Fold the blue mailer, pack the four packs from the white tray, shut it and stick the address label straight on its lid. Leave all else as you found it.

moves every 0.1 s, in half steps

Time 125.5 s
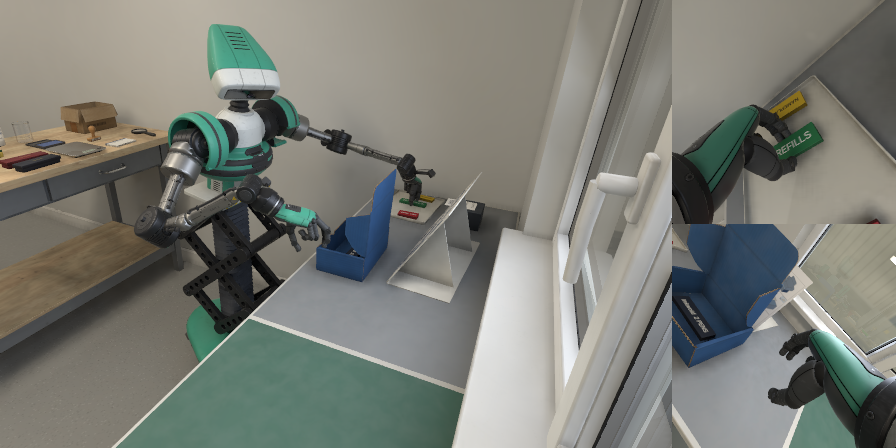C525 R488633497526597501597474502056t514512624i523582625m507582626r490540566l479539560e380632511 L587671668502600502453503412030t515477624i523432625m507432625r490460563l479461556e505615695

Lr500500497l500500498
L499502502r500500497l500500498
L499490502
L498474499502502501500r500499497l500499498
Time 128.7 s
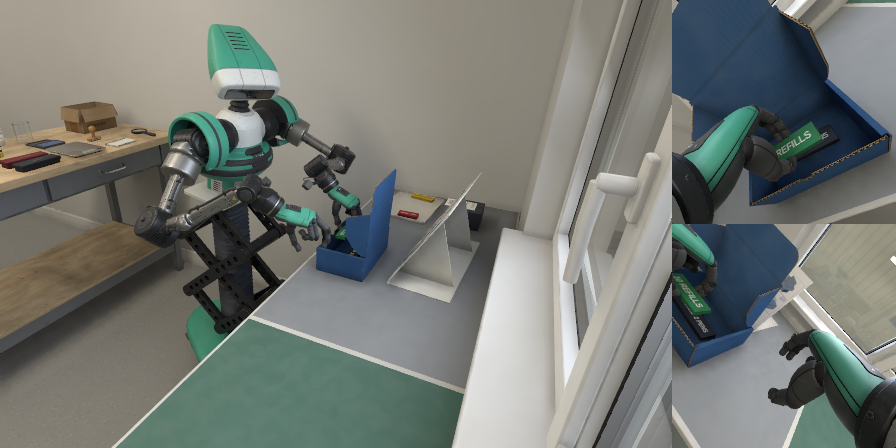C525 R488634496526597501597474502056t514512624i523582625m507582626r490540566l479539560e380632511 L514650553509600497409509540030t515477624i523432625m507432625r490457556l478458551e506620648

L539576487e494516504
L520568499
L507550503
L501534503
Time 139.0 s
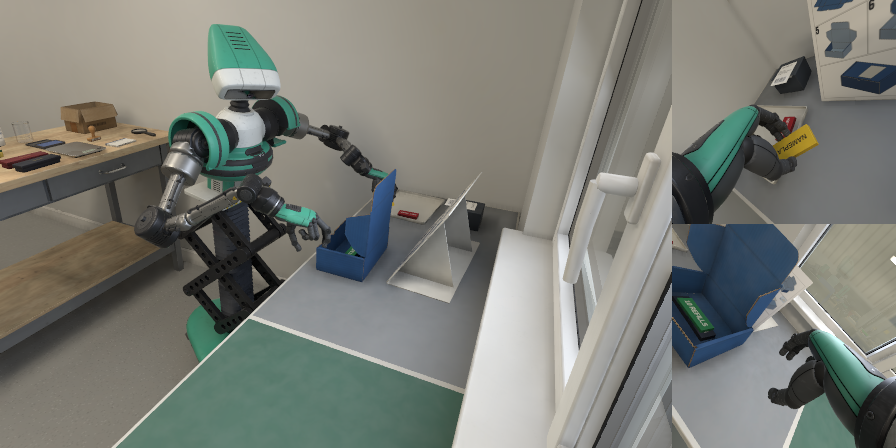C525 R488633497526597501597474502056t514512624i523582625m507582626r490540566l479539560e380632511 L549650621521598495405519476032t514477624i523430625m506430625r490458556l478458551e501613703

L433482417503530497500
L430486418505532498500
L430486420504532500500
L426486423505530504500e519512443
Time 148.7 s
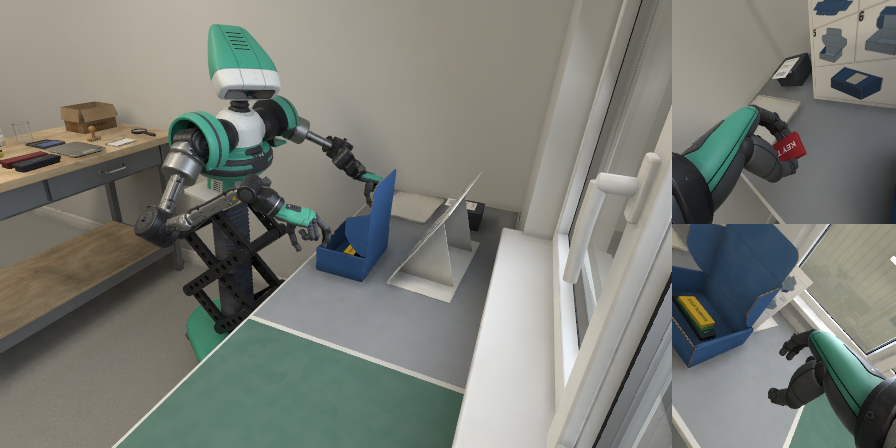C525 R488633497526597501597474502056t514512624i523582625m507582626r490540566l479539560e380632511 L541649609520598496410517460036t515480624i524430625m507430625r490457556l478458551e506621685

L437482453507538498500
L438486449506538502500
L438492444507538505500
L439492445509538505500
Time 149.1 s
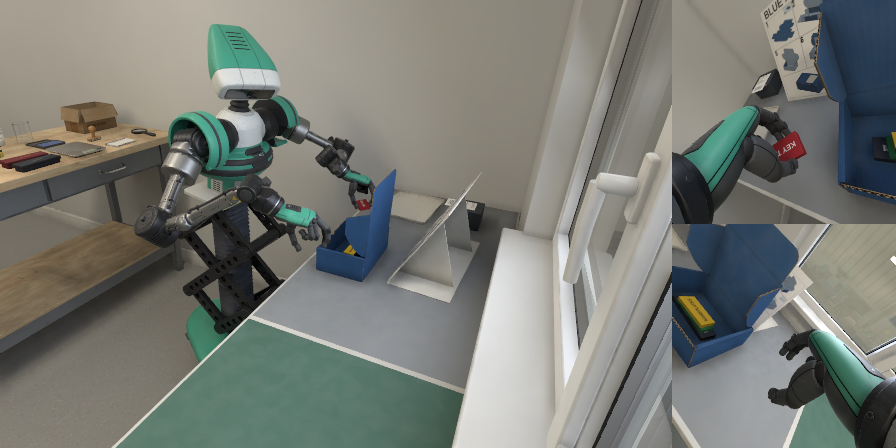C525 R488633497526597501597474502056t514512624i523582625m507582626r490540566l479539560e380632511 L527646598518598495402518488036t515480624i524430625m507430625r490457556l478458551e507621681

L442492444509536505500e510498463
L449496438506538507500e509496459
L458496431504538506500e508498456
L464498426504538506500e505498453
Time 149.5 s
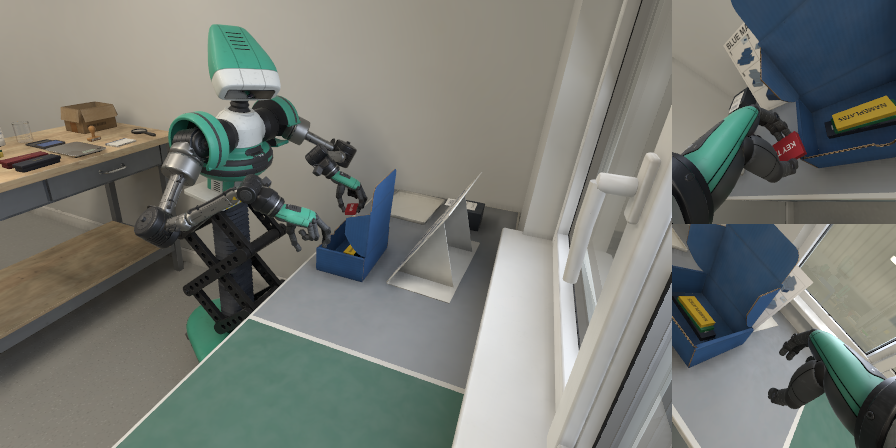C525 R488634497526597501597474502056t514512624i523582625m507582626r490540566l479539560e380632511 L516645584513599496402514516036t515480624i524430625m507430625r490457556l478458551e509621672

L469500422504538506500e503496452
L473500419502534505500e501496447
L479500415503528503500e500496438
L492504403501516503500e495494423
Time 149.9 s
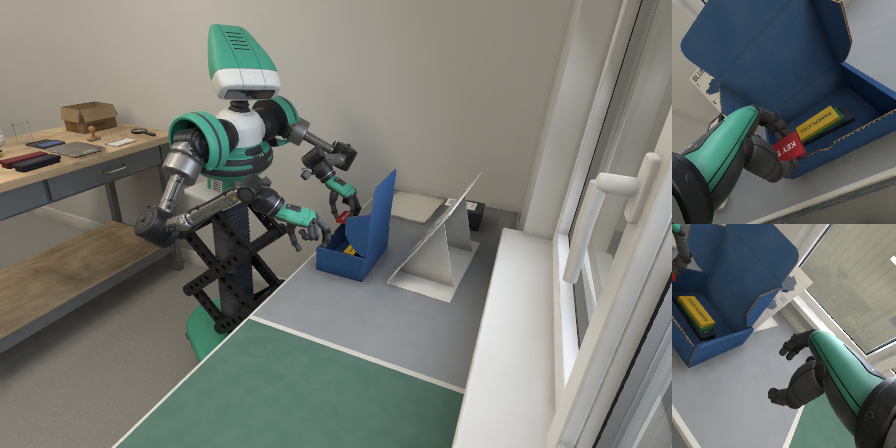C525 R488633497526597501597474502056t514512624i523582625m507582626r490540566l479539560e380632511 L510645566509600497408510539036t515480624i524430625m507430625r490457556l478458551e509620659

L507512396
L530530409
L544550433498500499500
L537552465
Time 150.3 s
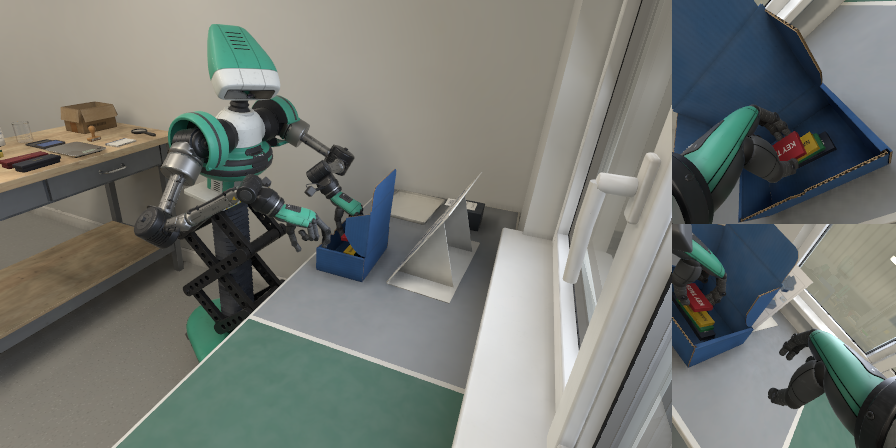C525 R488634496526597501597474502056t514512624i523582625m507582626r490540566l479539560e380632511 L516653548509600498409509540036t515480624i524430625m507430625r490457556l478458551e506620644

L519544488
L506536500
L501530503
L499518502
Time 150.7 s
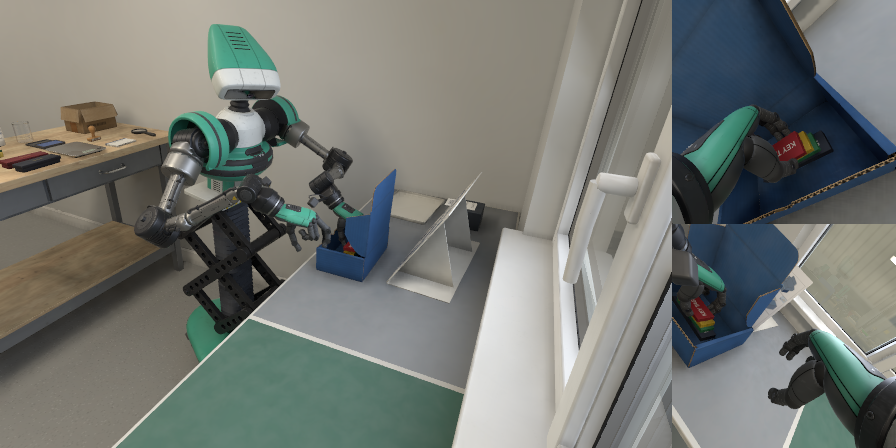C525 R488633497526597501597474502056t514512624i523582625m507582626r490540566l479539560e380632511 L517660548509600497409510540035t515480624i524430625m507430625r490457556l478458551e504623644

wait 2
Rt501500500
Rt516506501i501510499m500504501r500500501
Rt543529493i502528494m499516501r499500517l500499506
Rt552552477i503548482m499542496r496527548l497507529
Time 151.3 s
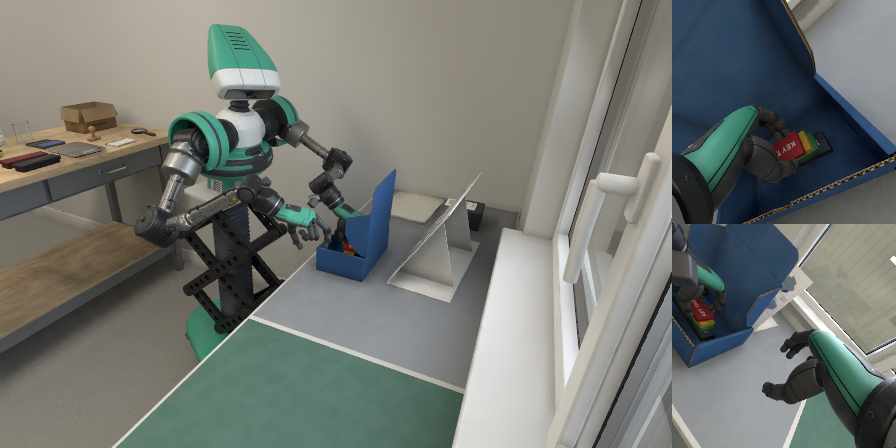C525 R488633497526597501597474502056t536521625i524595624m507589627r490539571l479539562e380632511 L517660548509600496409510540035t515480624i524430625m507430625r490457556l478458551e504623645

Rt534567461i502546475m498555484r493579545l487541543
Rt502564456i501529480m498545480r494597512l479576521
Rt484541472r496572482l485572494
Rt483518489i500504495m500510491l495540481
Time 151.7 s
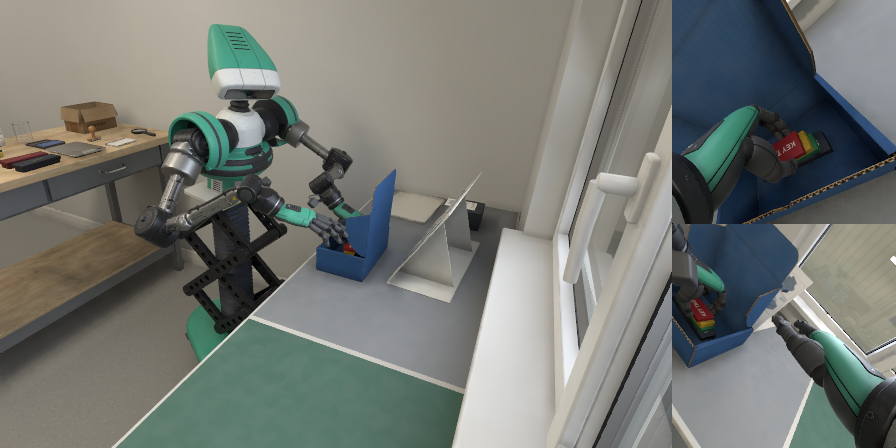C525 R488633497526597501597474502031t566598576i527642599m504647608r483635607l460610597e380632511 L517660548509600496409510540035t515480624i524430625m507430625r490457556l478458551e504623645

Rt490505499m500506493r500509491l501512490
Rt496502500m500504495r500503496l501504496 Lt501490498i499505499m499505499
L502500501t500497500i500502500m500502500
Lt500501500i500499500m500499500
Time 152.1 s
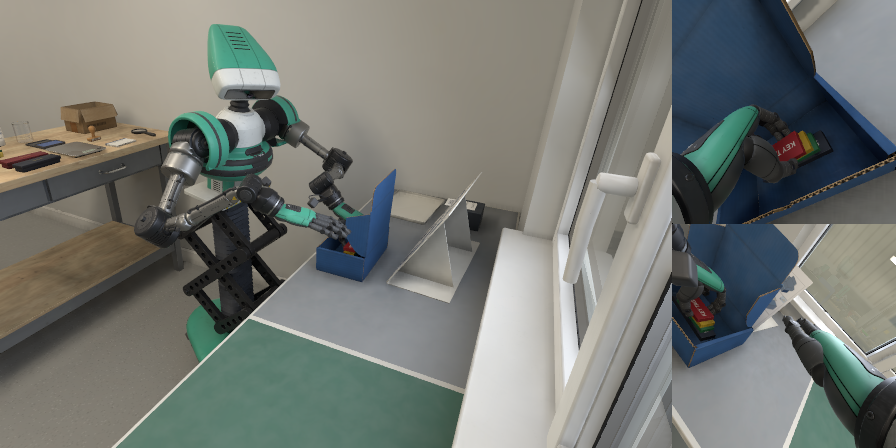C525 R488633497526597501597474502029t556604575i527643597m504653602r482645598l460623586e380632511 L517660548509600496409510540036t515481624i524430625m506429626r490457556l478458551e504623645

Rt500500499 L500498500t500501500i500499500
Rt501500499 L497490501t500501500i500498500m500498500e506490500
Rt500500499 L486456510t500502500i500498500m500498500
L472426524t500505500i500493500m500493500r500501501l500501501
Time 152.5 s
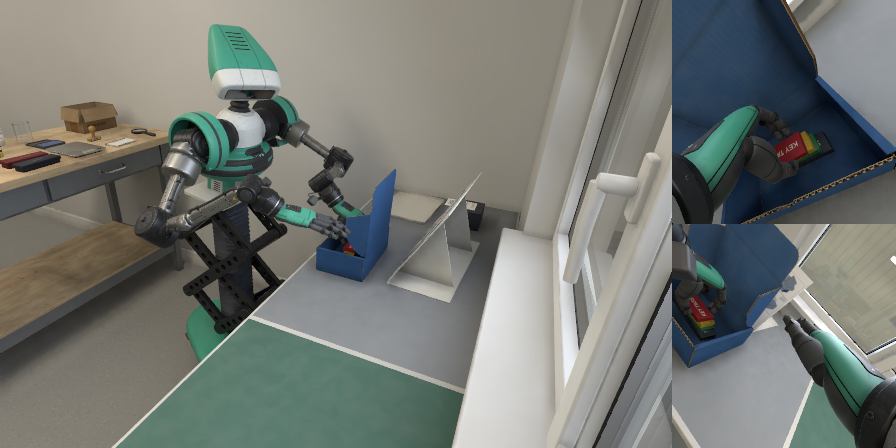C525 R488634497526597501597474502029t556604574i527643597m504653602r482645597l460623586e380632511 L516656548509600496409510540041t515483624i524427626m507427626r490457556l478458551e505621645

L466432551t500506500i500492500m500492500r500503503l500501504
R500494506500498500500 L470454580t500504500r500501506l500501503
R506472534503486497500 L482476598501502503500i500497500r500501504l501501505e516500583
R514448565508476495500t500500501 L498488608503506503500l501501504e514496604
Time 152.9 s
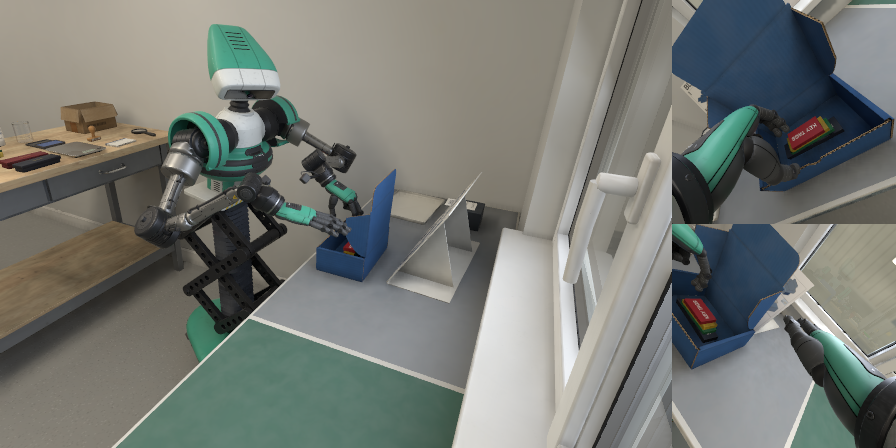C525 R489631499526596503596473506029t555604574i527643597m504653602r482645597l460623586e382631510 L511646563509599496409510540054t515488624i524420626m507419626r490460561l478460555e508620656

R516436581509470493500 L520494610503514510500r500500502l501501504e507490622
R516436583512470492500 L539498607503520514500r500500502l500500502e498482636
R516436581512470492500 L552498601503524516500r500500502l500500502e487472636
R520440578510470491500 L558498595503526516500r500500502e479464624
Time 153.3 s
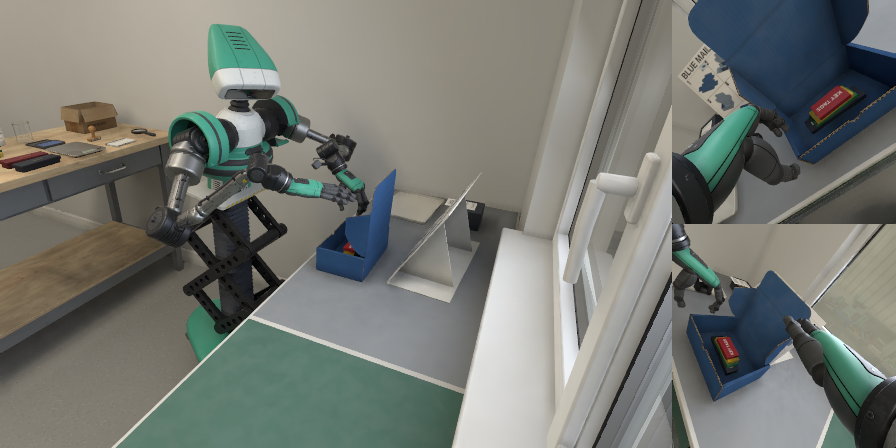C525 R492619515530594515592468522029t556604575i527643597m504653602r482645597l460623586e390630508 L516645583502600497414504550054t515488624i524419626m507419626r490460563l478461559e508616684

R539458572506478489500 L573498583504526517500r500500502e477462600
R560478568502488488500 L589498565504522517500r500500502e484466565
R577494563497496486500 L599510531511514517500
R584502560496500483500 L606522497519504518500
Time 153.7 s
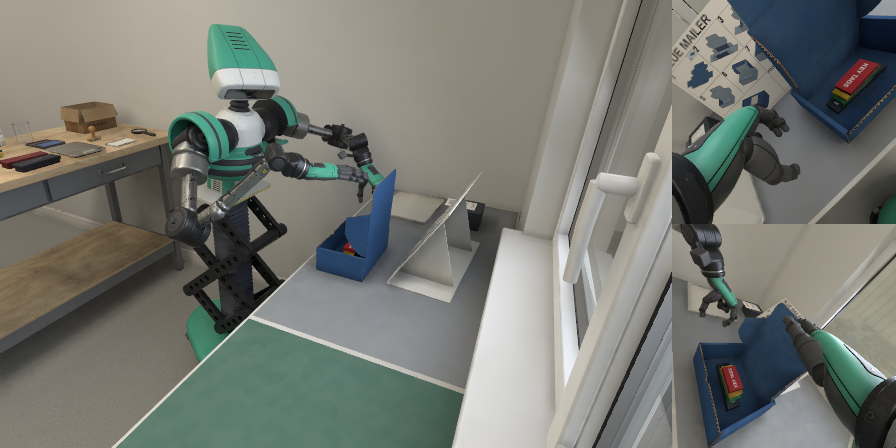C525 R505611533535591521585459534029t556604575i527643597m504653602r482645597l460623585e404631510 L536646599489599503425489565054t515488624i524419626m507419626r490460566l478461560e506610697

R588504557496500483500 L605530476523496517500
R586504556496500483500 L597532470526494516500
R586504560494502483500 L559522480517496511500
R579504557494502483500 L520506493
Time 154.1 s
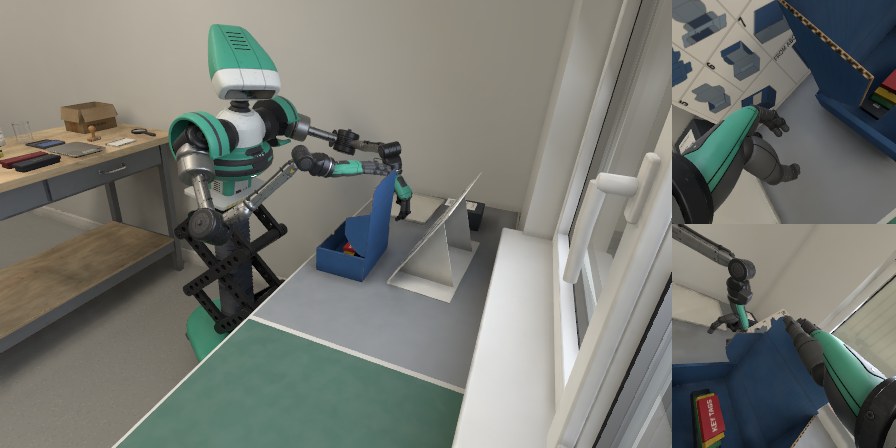C525 R524612545545588518580452536029t555604575i527643597m504653602r482645597l460623585e418632516 L554652595476595518426470560054t515488624i524419626m507419626r490460566l478461560e512611678

R548502537
R517500513
hold
hold
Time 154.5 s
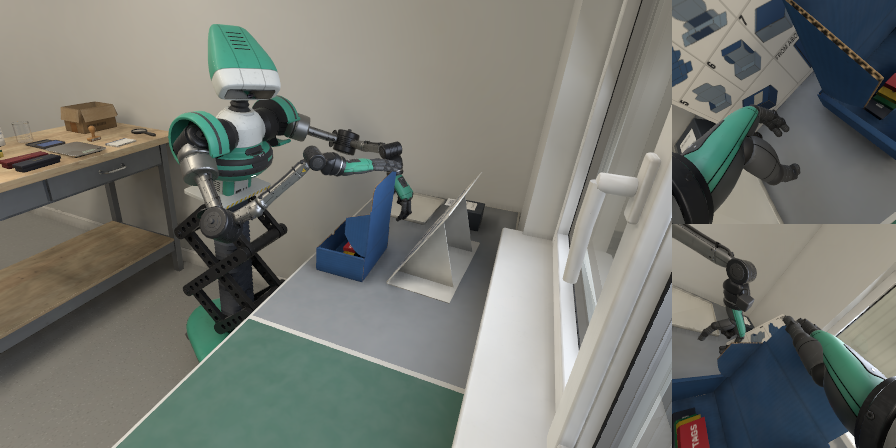C525 R531612550549586516578449537029t555604575i527643597m504653602r482645597l460623585e423632519 L554652595477595519425470560054t515488624i524419626m507419626r490460566l478461560e512611677

hold
hold
Lt504497501i500496500m500499500
Lt528484499i501481498m500488501r500500505l500500501
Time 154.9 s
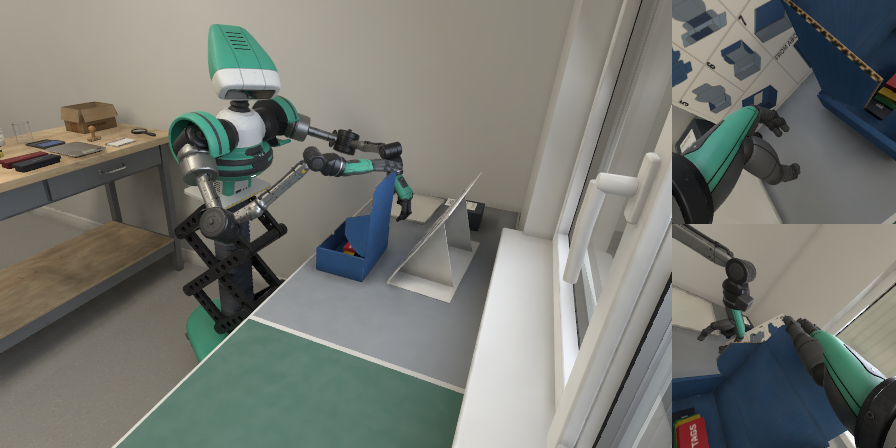C525 R531613549549586516578449536029t555604575i527643597m504653602r482645597l460623585e422632519 L554652595477595519425470560054t516488624i524418626m507419626r490460566l478461560e512611677

Lt549460487i502460489m499465499r498491535l499500516
Lt548441469i502454480m498446488r494449553l493478540
Lt519433457i501462476m498446477r492405528l483434534
Lt489446463i501479483m499466478r494414498l482421505
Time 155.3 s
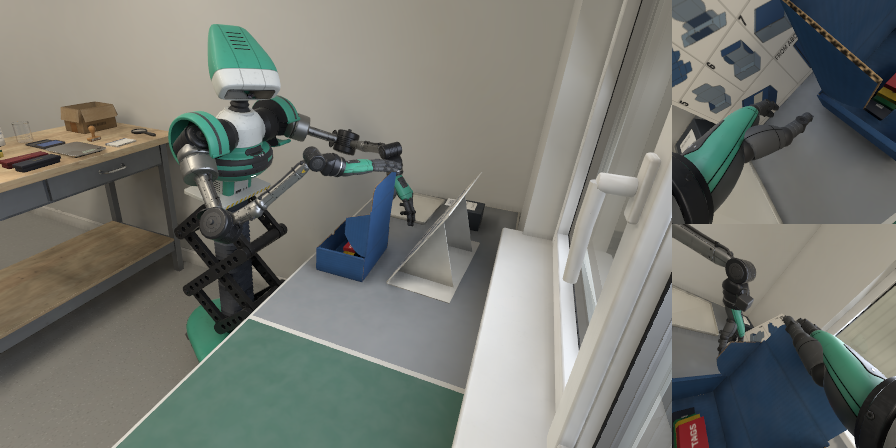C525 R531613549549586516578449536029t555604575i527643597m504653602r482645597l460623585e422633519 L554652595477595519425470559048t574427595i526367607m505362615r484407621l471434603e512611677

Lt484470479i500490490m499487489r499454482l488445484
Lt492490493i500499499l498482489
Lt499499499i499516511m500510508r501501500l500496496
Lt502503503i497541515m500534516r502520509l502507505
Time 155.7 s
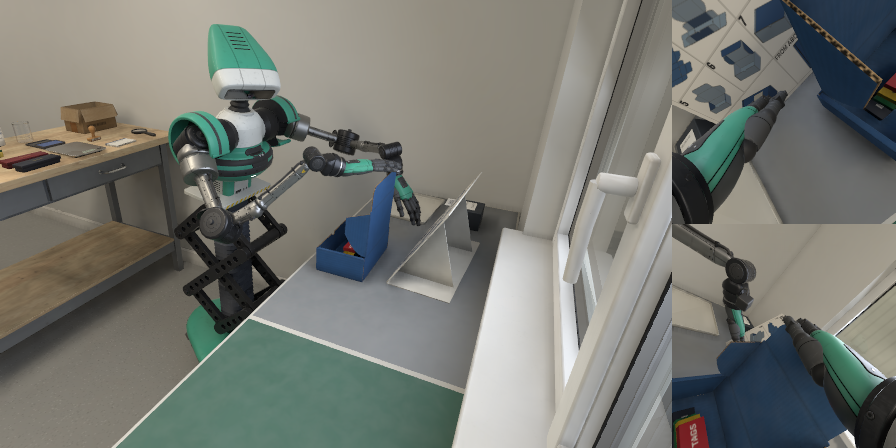C525 R531613549549586516578449536029t555604575i527643597m504653602r482645597l460623585e422633519 L554652595477595519425470560026t560398575i526363603m504352607r483362604l460381589e512611677

Lt503505504i497546506m500551509r503542509l505526510
Lt503504503i498537496m500549499r503548499l507542506
Lt504503501i499519495r502536492l505537497
Li500509497l502520494
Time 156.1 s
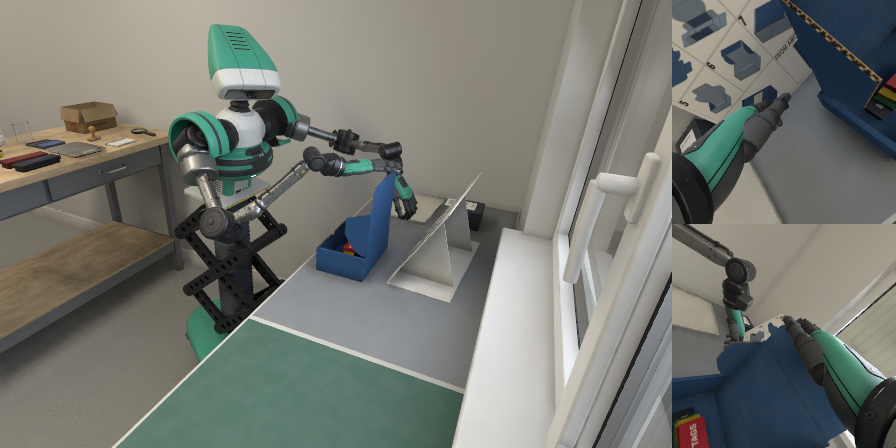C525 R531613549549586516578449536029t555604575i527643597m504653602r482645597l460623585e422633519 L554652595477595519425470560000t563403579i523415607m504411614r486416608l467423596e512611677

Lt501502501i500505497m500505497
Ll501504498
R497512501 Li500501499
R493536502
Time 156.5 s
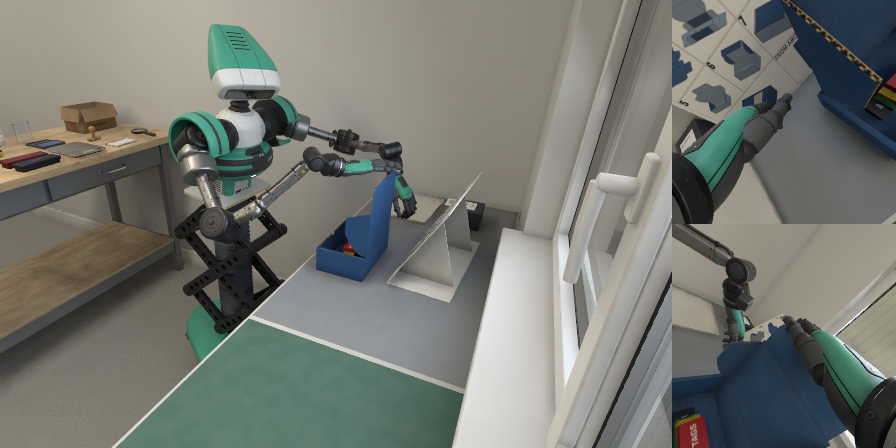C525 R530614549549586516578449536029t555604575i527643597m504653602r482645597l460623585e422633519 L554652595477595519425470560000t564405579i523420605m504415611r487422606l468431591e512611677

R486550503498500495500
R475542510493500485500
R465542513491500479500m500499502l500500499e437542515
R465548514491500479500m500499502
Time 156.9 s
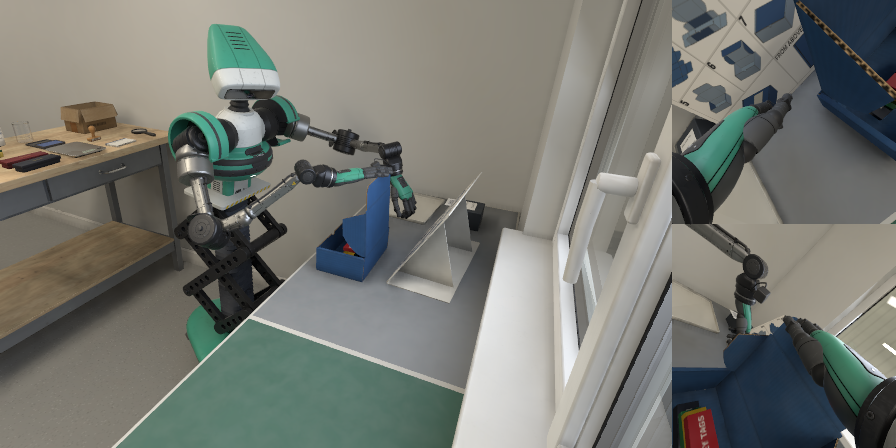C525 R526620551559580512571441539031t555604575i527643597m504657597r482646595l460625582e411640521 L554652595477595519425470560000t564405580i523420605m504416611r487422606l468432591e512611677

R469554514490500481500l500498503
R472558511489500483500r501498503l500498502
R475566510490500486500r501496506l500496505
R472574511493500491500m501495507r501495507l501494508
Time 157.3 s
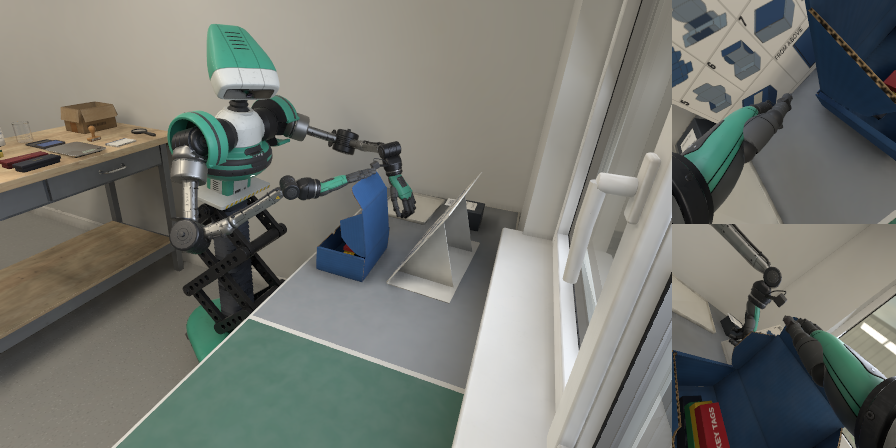C525 R518628554573568506559433544031t555604575i527643597m504657597r482647595l460626581e396646524 L554652595477595519425470560000t564405580i523420605m504416611r487422606l468432591e512611677

R477570510495500490500m501494508l500495506
R485564507494500487500m501495506r501499501l500497503
R492560503494500487500m500497504l500498502
R500558500496500488500m500498502r500501498l500499500
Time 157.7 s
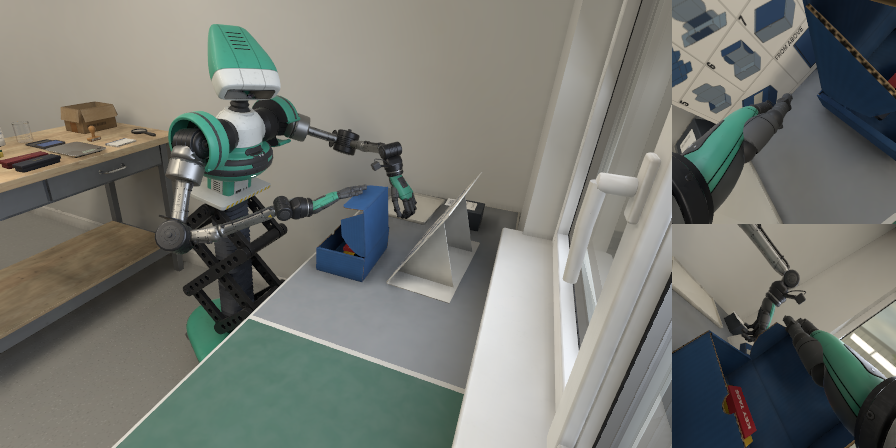C525 R515641556580560503552429548029t555604575i527643597m505652604r483644599l460619590e385647525 L554652595477595519425470560000t564405580i523420605m504416611r487422606l468432591e512611677

R503546497497500492500m500499500l500500499
R504524495l500501498
R503508497m500498502l500501497
Rm500498501l500502496
